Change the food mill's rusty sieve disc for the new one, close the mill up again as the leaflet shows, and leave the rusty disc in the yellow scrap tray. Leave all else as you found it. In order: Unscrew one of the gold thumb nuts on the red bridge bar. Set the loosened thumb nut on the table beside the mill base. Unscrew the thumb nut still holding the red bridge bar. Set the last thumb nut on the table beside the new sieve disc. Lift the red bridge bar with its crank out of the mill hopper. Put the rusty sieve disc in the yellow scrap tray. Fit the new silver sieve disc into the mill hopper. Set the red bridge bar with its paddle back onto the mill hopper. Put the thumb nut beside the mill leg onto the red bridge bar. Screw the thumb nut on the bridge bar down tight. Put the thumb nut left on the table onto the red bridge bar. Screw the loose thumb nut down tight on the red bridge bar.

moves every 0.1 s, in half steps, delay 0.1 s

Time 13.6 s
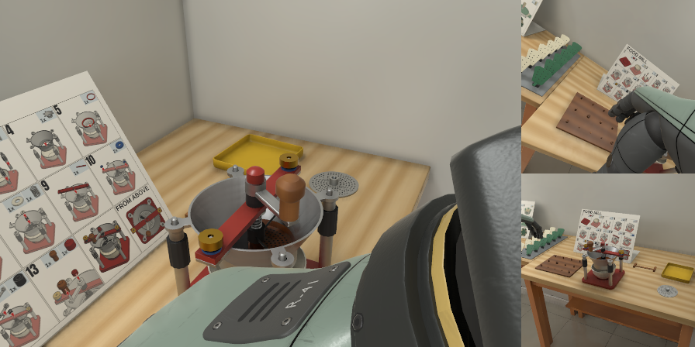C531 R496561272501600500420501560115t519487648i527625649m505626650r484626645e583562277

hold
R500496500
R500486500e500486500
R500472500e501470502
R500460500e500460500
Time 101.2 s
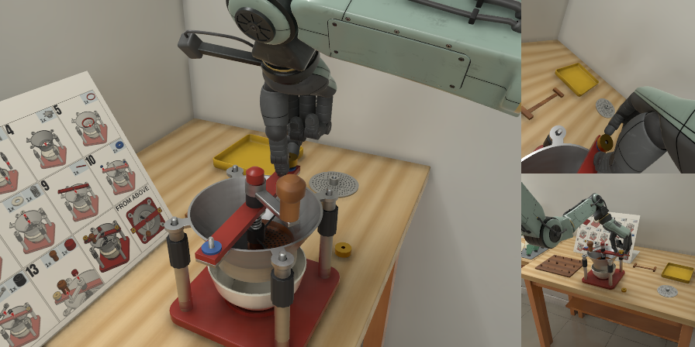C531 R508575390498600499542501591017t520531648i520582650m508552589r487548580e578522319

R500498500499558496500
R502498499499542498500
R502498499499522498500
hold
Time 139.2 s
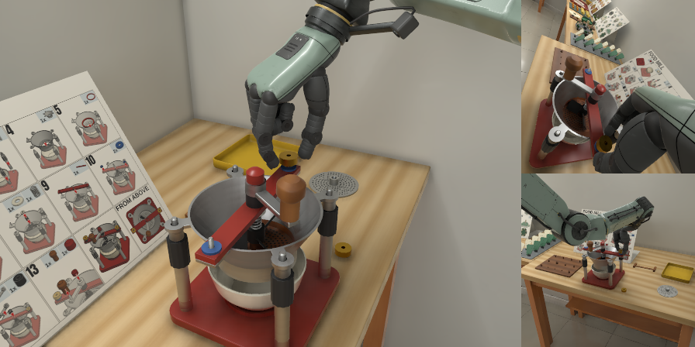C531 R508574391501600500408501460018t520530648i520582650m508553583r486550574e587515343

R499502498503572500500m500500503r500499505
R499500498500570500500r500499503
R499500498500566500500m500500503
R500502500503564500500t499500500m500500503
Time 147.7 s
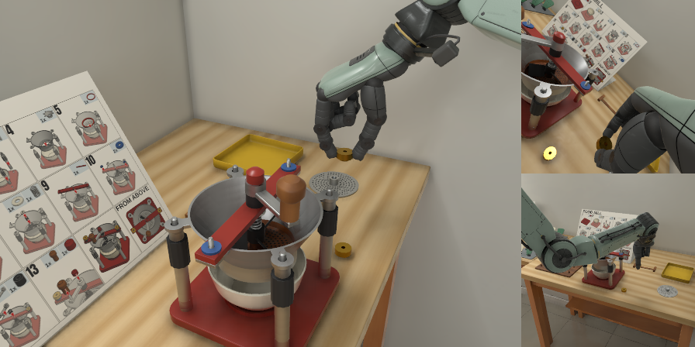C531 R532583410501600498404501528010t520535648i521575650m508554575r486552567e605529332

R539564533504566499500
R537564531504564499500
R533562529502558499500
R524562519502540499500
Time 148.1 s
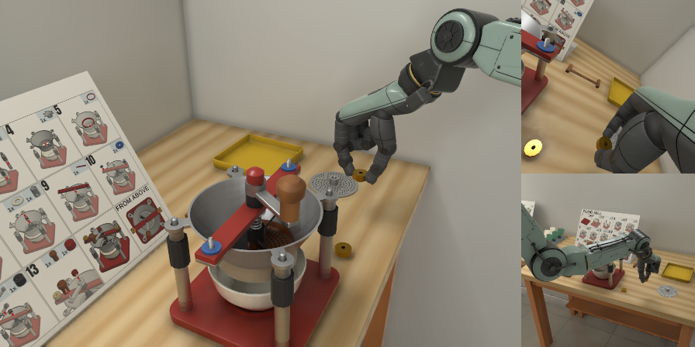C531 R541597417500600498430501571010t520535648i521575650m508554575r486552567e609532326

R513560509503520497500
R505554503503508497500
R500544500
R500538497
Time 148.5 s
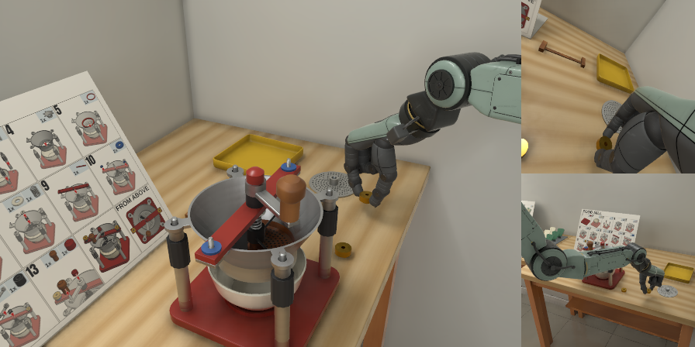C531 R544610420500600498446502584010t520535648i521575650m508554575r486552567e608532326

R502532499
R500518500
hold
Rt501510498i501492498
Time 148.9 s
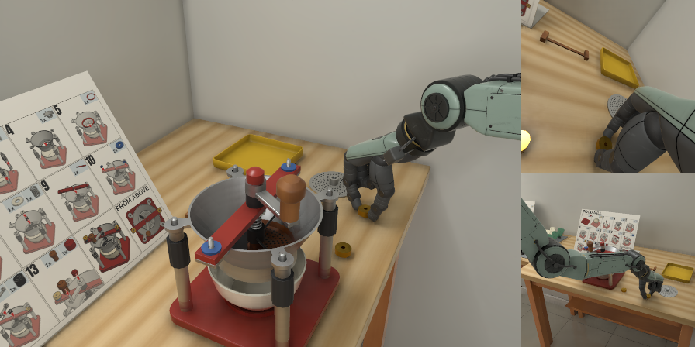C531 R544616420500600499445501584010t520535648i521574650m508554575r486552567e607531328

hold
Rt501508498i501494498
Rt500503499i500498499
R500502500500498500500t500499500i500501500
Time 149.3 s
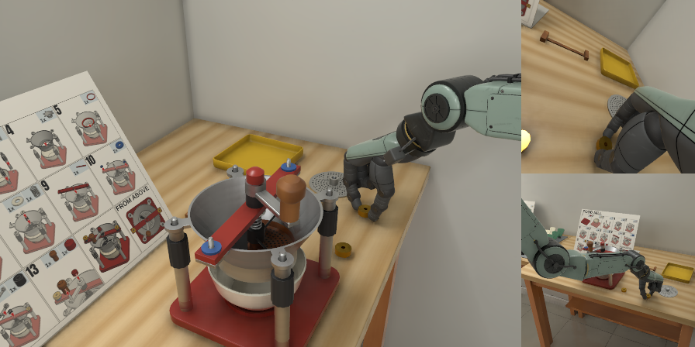C531 R544616420500600499445501584011t520534648i521574650m508554575r486552567e607531328

hold
R500498500500500500500t500499500i500501500
R500476500500502500500i500501500
R497450500t500497500i499503500
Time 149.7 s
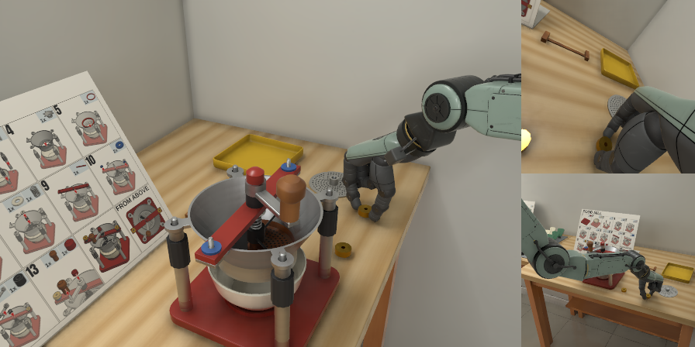C531 R544616419500600499445501584013t520532648i521576650m508554575r486552567e607531328

R491430492500498500500t500494500i499508500m500498503r500499503
R480422480499494498500t500491500i499511500m500499505r500499506
R460420460499488498500i499509500m500498509r500499506
R446422444500482500500t500497500m500499509r500499507
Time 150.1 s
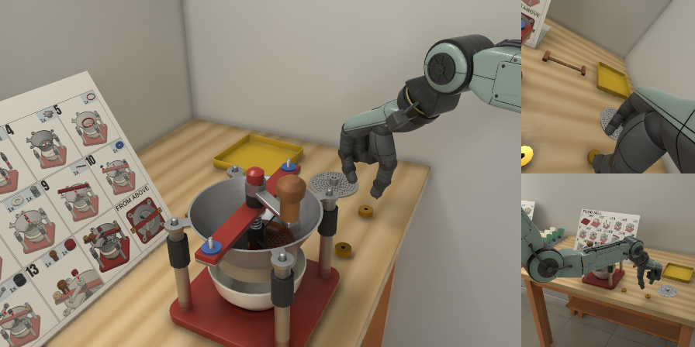C531 R541600417500600500443500582024t519526648i520585650m508552579r486550572e608533323

R439422436500480500500t500499500m499500508r500499506
R439420436497480500500r500498505
R437420436497480500500
R434422436497480500500m500501501
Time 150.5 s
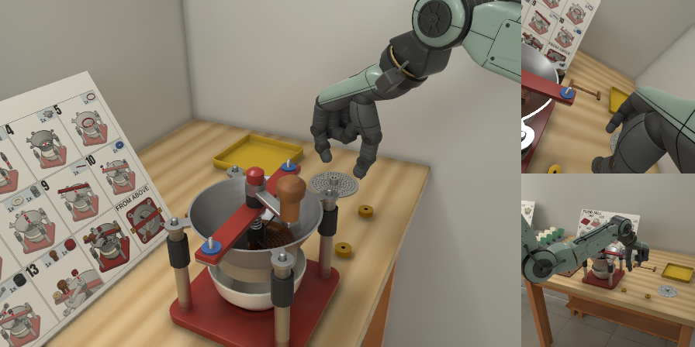C531 R528582403500600500432500573028t519524648i519589650m508552588r486549579e607534318

R433426434497478500500
R433430431497478500500
R432438427497478500500m500500501
R427446425498476501500
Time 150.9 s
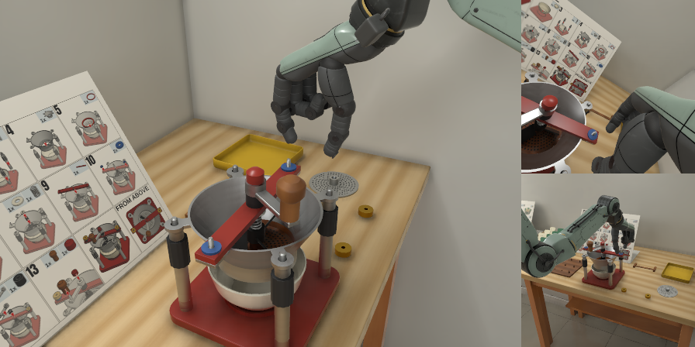C531 R514566388501600500421500561028t519523648i519589650m508552589r486548579e602533317

R427458425500476500500
R433468431499478498500
R455494454497486500500
R479514479498494501500
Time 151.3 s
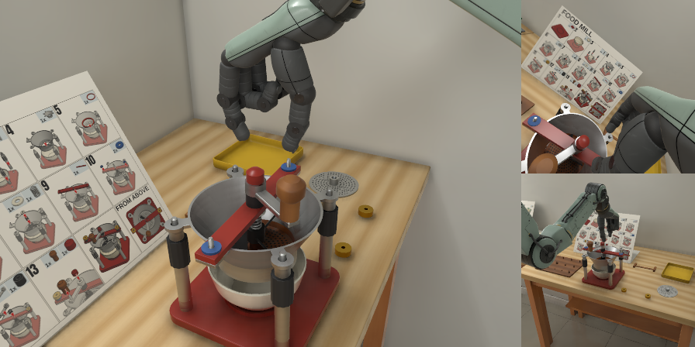C531 R499558373501600500412501547028t519523648i519589650m508552589r486548579e594531316

R493514492
R500506500498498501500
hold
hold
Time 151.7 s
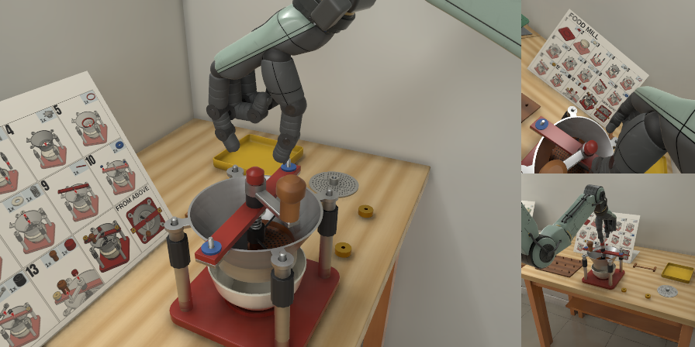C531 R498561371501600500411501545028t519523648i519589650m508552589r486548579e594531316

hold
Rt500496501i501505501m500500505
Rt500485502i502516502m499505524
Rt500473501i505527501m498531550
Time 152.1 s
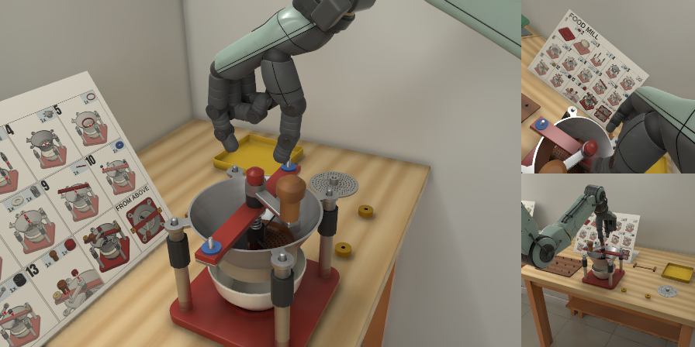C531 R497561371501600499411501545032t519521649i520592651m508552593r486548579e594531316

Rt500470498i509528498m498560552
Rt500478497i507518498m501561533
Ri506510498m503544510
Rm502520500
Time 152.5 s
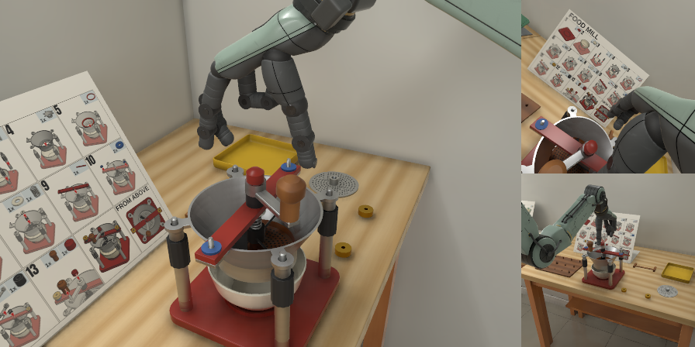C531 R497561371501600499411501545110t519489648i528623650m507612650r486548579e594531316

hold
R500500500t500502501i500496501m500498500
R500508500t500505501i500493501m500493500
R500514500t500508501i500490500m500490500
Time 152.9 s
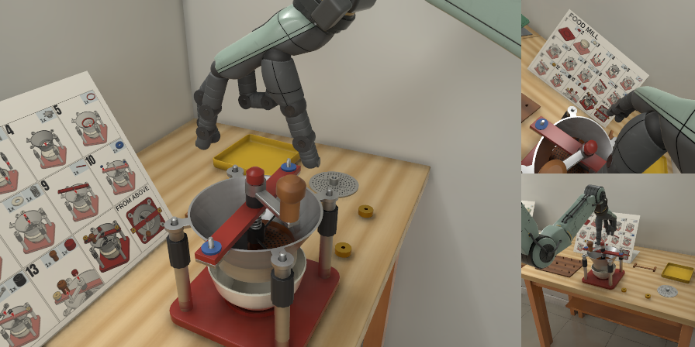C531 R497561371501600500411501545115t519488648i530623650m508623650r486548579e594531316

R500518500t500510501i500490500m500490500
R500516500500502500500t500510501i500490500m500489500
R502516499i500490500m500489500
R500518500t500505499i500490500m500489500
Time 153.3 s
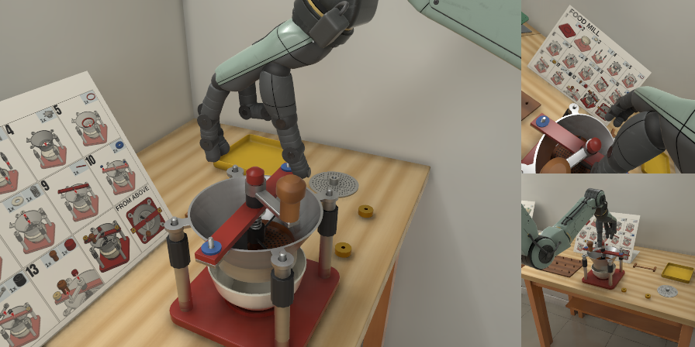C531 R497565371501600499411501546090t519500651i530609650m508609650r486548579e594531315

R500518500t500503498i500490500m500489500
R500518500t500506499i500489500m500489500
R500518500t500508500i500489500m500489500
R500516500t500510500i500495500m500495500
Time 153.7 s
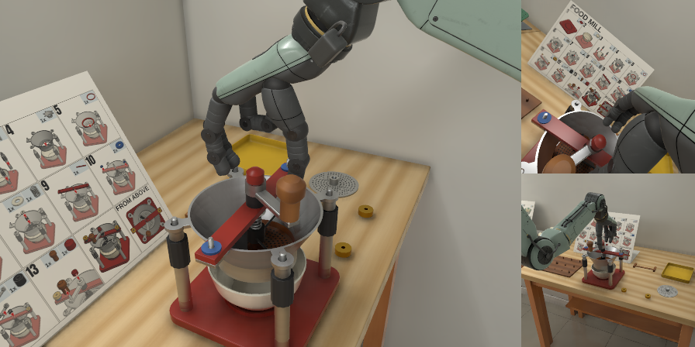C531 R497569371501600499411501546070t519506649i530596650m508595650r486548579e595531315

R499514498t500511500i500496500m500495500
R497516497t500510500i500497500
R498514494t500499500i500499500m500499500
R495512488t500503499i500496499m500497499r500500499
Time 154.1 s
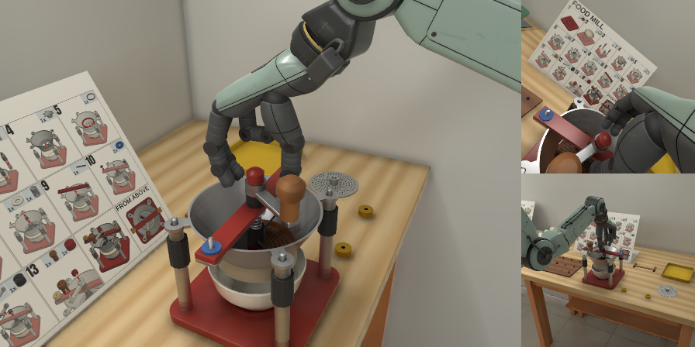C531 R497572371501600499411501546052t519518649i530590650m508589650r486548579e595532314

R490508482t500501500i500499500m501500500r500500501
R489502478t500506500
R490498479t500501500r500500501
R491498484t501505500i500498500m500498500r500501499
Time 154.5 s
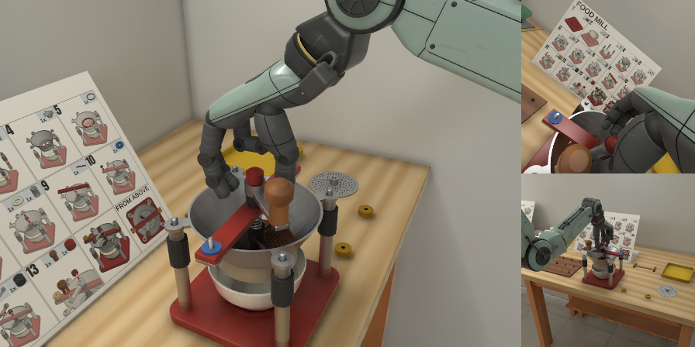C531 R495574367501600499411501546049t519520649i530589650m509589650r486548580e595532313

R494500490t501509499i500495499m499496499r500500496
R499502496t501510499i500494499m499494499
R505506506t500500501i500502500m500502500r500500501
R509510516t499496501
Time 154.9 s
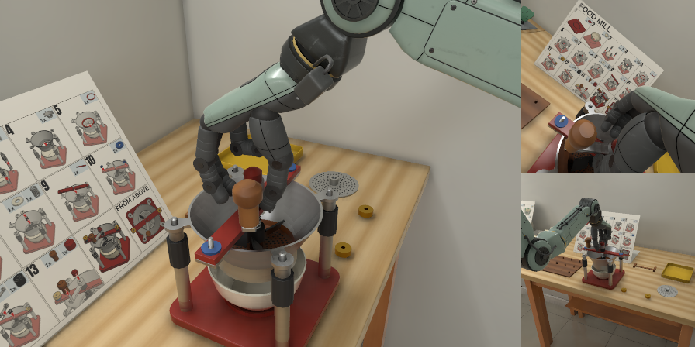C531 R494574365501600499411501546036t520528648i530584649m508584649r486548577e595532312

R507516515
R504520507
R503522503
R501520502
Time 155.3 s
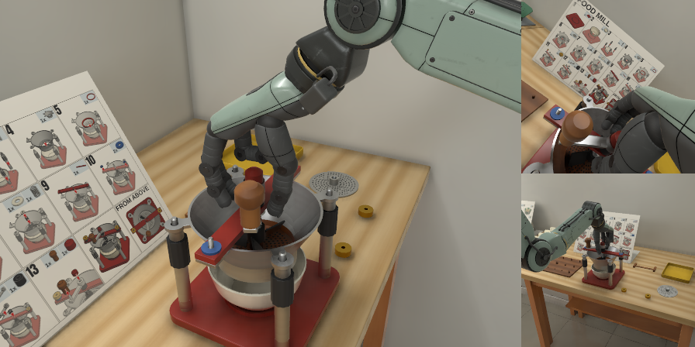C531 R496578367501600499411501546046t519524649i530588650m508588649r486549579e596532312

R502514499
R500504500
hold
hold
Rt500504499i500499500m500499500
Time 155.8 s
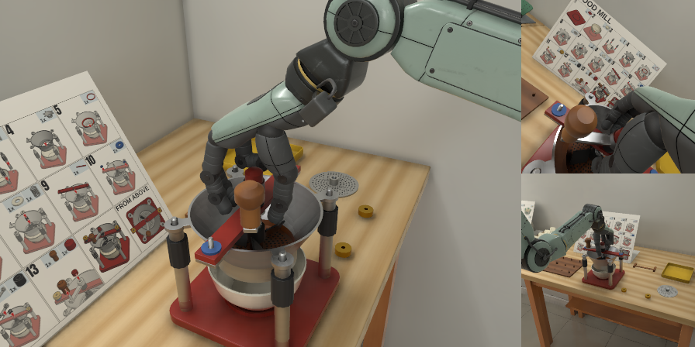C531 R496580368501600499411501546046t519524649i530588650m508588649r486549579e596532312

Rt500507499i500496500m500496500
hold
Rt500504500i500496500m500496500
Rt500503500i500496500m500496500
Ri500496500m500496500
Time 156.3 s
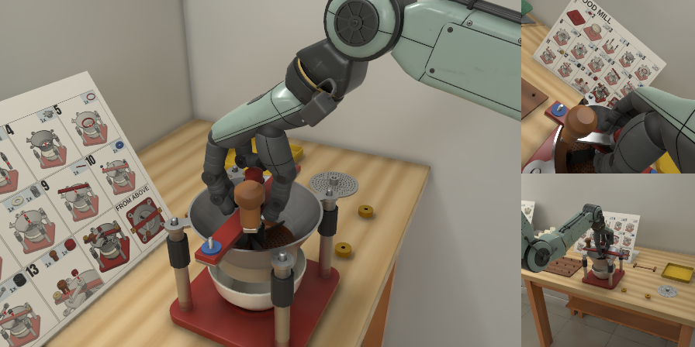C531 R496580368501600499411501546035t519530648i530584650m508584649r486549579e596532312

Rt500503500i500496500m500496500
Rt500503500i500496500m500496500
Rt500498500i500496500m500496500
R500500500t500498500i500495500m500496500
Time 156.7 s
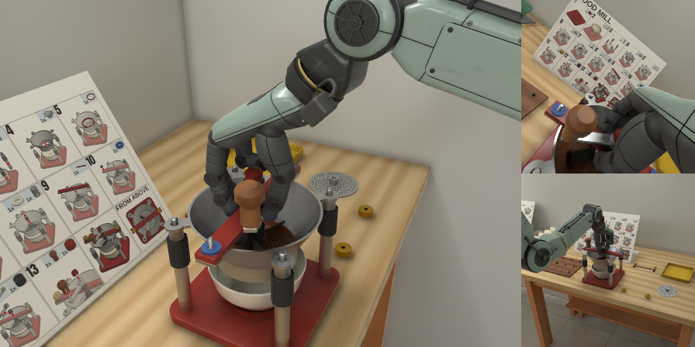C531 R496580367501600499411501546028t519532648i530579650m508579650r486549579e596532312

Ri500495500m500496500
Ri500495500m500496500
Ri501500500m500495500
Ri500501500m500495500
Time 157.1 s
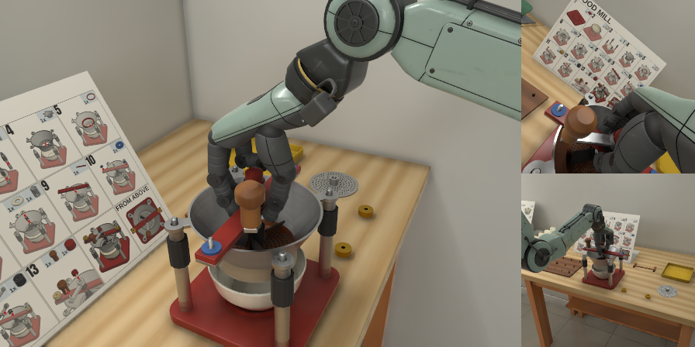C531 R496580368501600499411501546025t519530648i530574650m508575650r486549579e596532312

Rt501506499i500497499m500499499
Rt501514497i499493498m499496497r500500497
Rt502521495i498489497m499492496
Rt502521495m499490496r500500496
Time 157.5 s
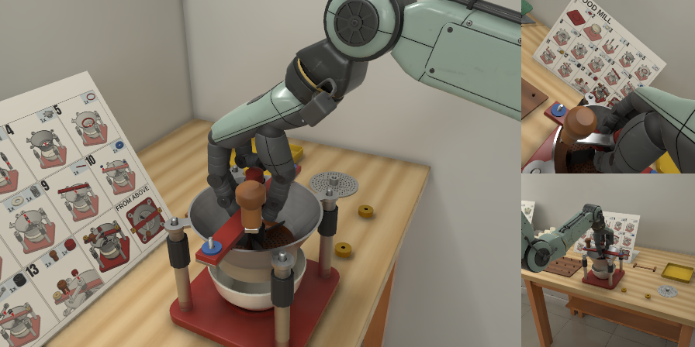C531 R496580368501600499411501546022t519532648i531573650m508573649r486549579e596532312

Ri498489497r500500497
Rt502520494m500490496r500500497
Rr500500497
Ri499489496r500501497
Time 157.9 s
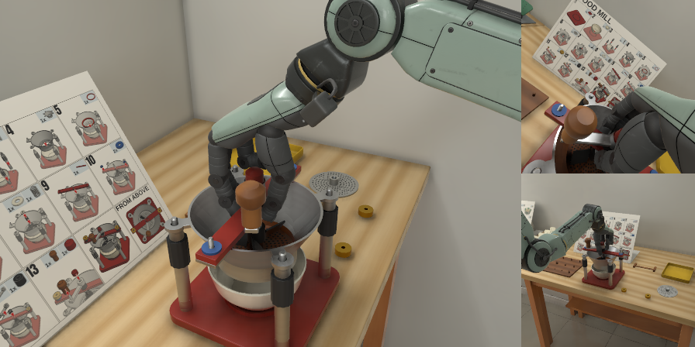C531 R496580367501600499411501546020t519533648i530573650m508573649r486549574e596532312

hold
R500498500m499490496r500501497
R500490500
R500482500r500501497
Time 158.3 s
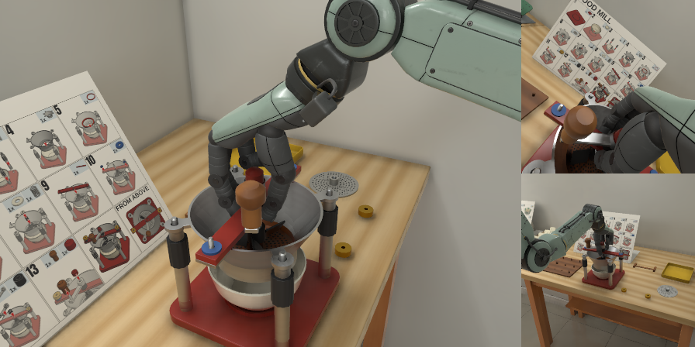C531 R496580368501600499411501546020t519533648i531572650m509573649r486550571e596532312

R500478500
R500478500
R500474500
R500474500
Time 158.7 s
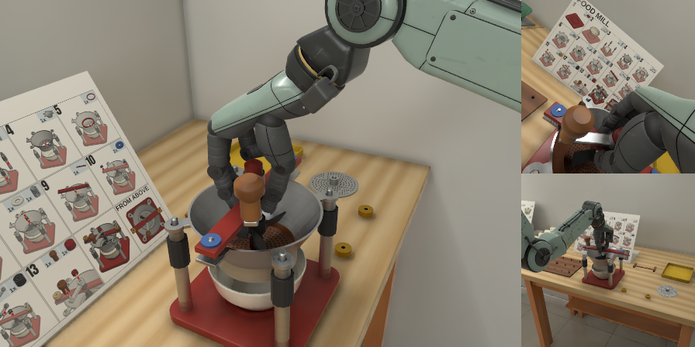C531 R496576368501600499411501546020t519533648i531573650m508573649r486551568e596532312

R500478500
R500482500
R500488500
hold
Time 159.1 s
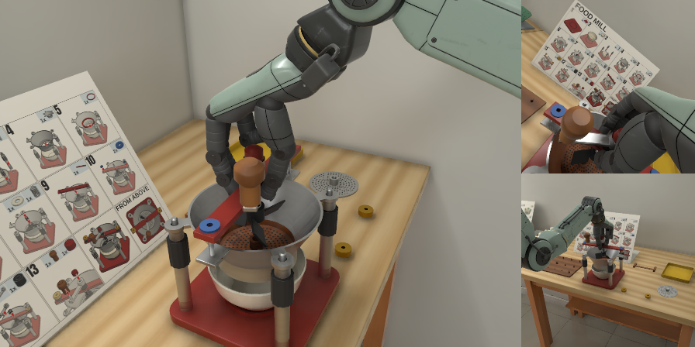C531 R496572368501600500411501546020t519533648i531572650m508573650r486551568e596532313

hold
hold
R500478500
R500456500
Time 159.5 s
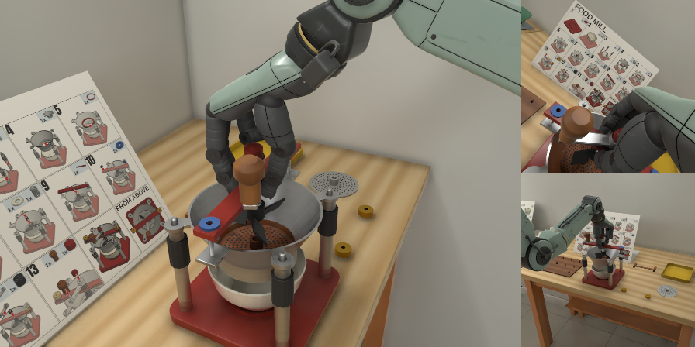C531 R496571368501600499411501546020t519533648i531572650m508573650r486551568e595532313

R500438500
R503432500
R507434515500508500500
R515442532499520498500
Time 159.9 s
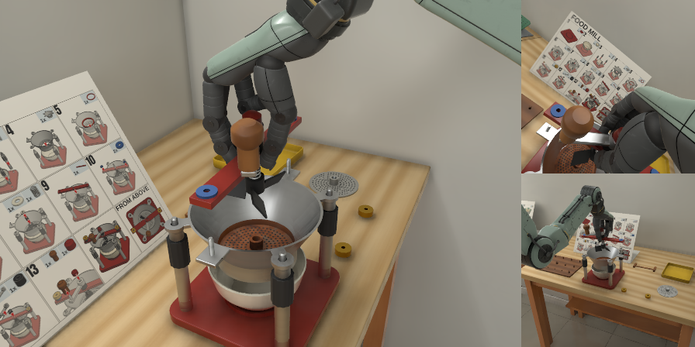C531 R496559368500600500411500546020t519533648i531572650m508573650r486551568e593531314

R522462550499530498500
R525478560500536500500
R526488564500540500500
R528490566500540500500
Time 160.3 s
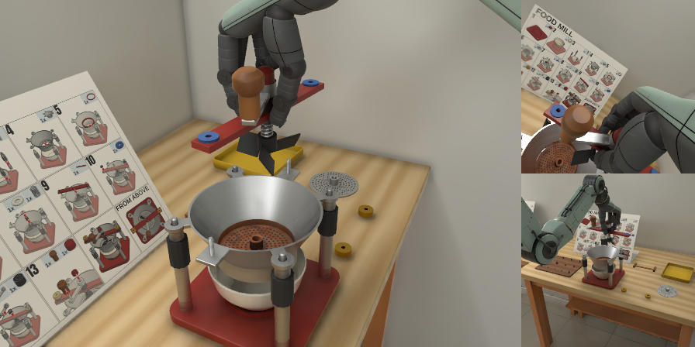C531 R500551378500600499423501564020t519533648i531572650m508573650r486551568e591529318

R528494566502540499500
R526496567502542499500
R526498567502540499500
R528504569502540499500
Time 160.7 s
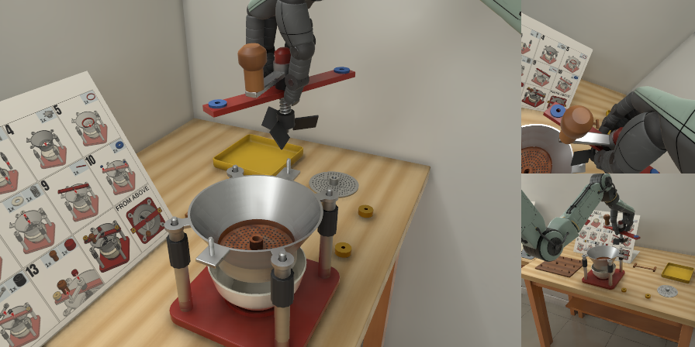C531 R506550392500600499447501585020t519533648i531572650m508573650r486551568e589527322

R526518564502538499500
R524534556502532499500
R517548544502526499500
R513560534500520500500i498488496m499491496r500501499
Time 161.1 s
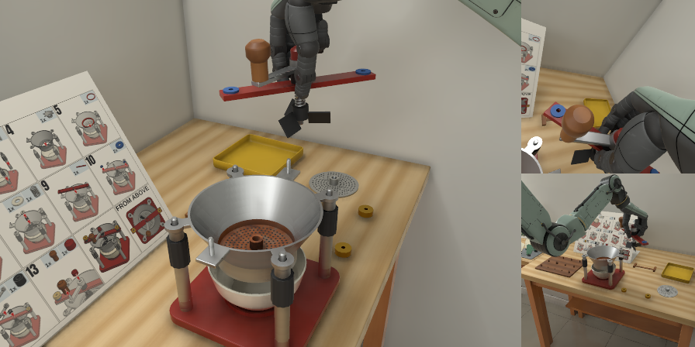C531 R512554407500600499472501596020t519533648i531572650m508573650r486551568e587524327

R511568525501514502500
R509572519503512500500
R509572516502512499500
R507570518500512500500
